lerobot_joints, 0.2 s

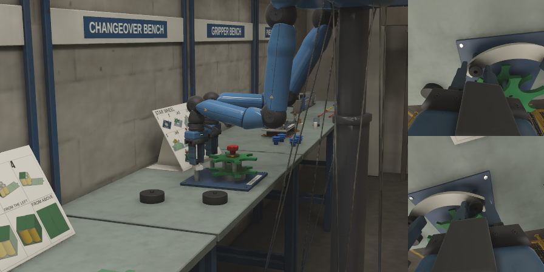R joints -39 21 73 0 -94 32, 457 90 95, 0 0 -100, 12 -99 0, 40. L joints 7 -2 103 0 -101 -12, 421 259 95, 0 0 -100, -9 -100 0, 40. Torso joints 791. Base. Camera -786 2050 571, 54 -82 -17, -84 -55 -1
{"right_j1.pos": -39.1, "right_j2.pos": 21.2, "right_j3.pos": 73.3, "right_j4.pos": 0.0, "right_j5.pos": -94.4, "right_j6.pos": 32.2, "right_grip.pos": 42, "left_j1.pos": 7.3, "left_j2.pos": -1.9, "left_j3.pos": 103.3, "left_j4.pos": 0.0, "left_j5.pos": -101.3, "left_j6.pos": -12.2, "left_grip.pos": 43, "t1.pos": 791.2, "forward.pos": 0.0, "left.pos": 0.0, "turn_left.pos": 0.0}

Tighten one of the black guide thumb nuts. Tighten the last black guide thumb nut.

{"right_j1.pos": -39.0, "right_j2.pos": 21.2, "right_j3.pos": 73.4, "right_j4.pos": 0.1, "right_j5.pos": -94.5, "right_j6.pos": 6.2, "right_grip.pos": 42, "left_j1.pos": 7.3, "left_j2.pos": -1.9, "left_j3.pos": 103.4, "left_j4.pos": 0.0, "left_j5.pos": -101.4, "left_j6.pos": 13.8, "left_grip.pos": 43, "t1.pos": 791.2, "forward.pos": 0.1, "left.pos": -0.1, "turn_left.pos": 0.0}
